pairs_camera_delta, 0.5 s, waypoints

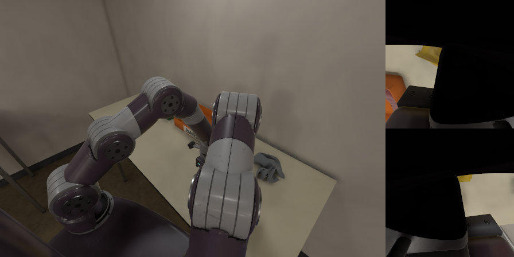R 133 253 753, 3 78 62, 76 -42 49, 3. L 66 206 818, 3 78 62, -77 42 -49, 3. Base. Camera 760, -3 -78 -62

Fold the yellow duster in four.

R: position x=-2 y=-41 z=-32 rotation rx=-0.1 ry=+0.0 rz=+0.0 grip=+3 | L: position x=-1 y=-42 z=-33 rotation rx=-0.1 ry=-0.1 rz=+0.1 grip=-3
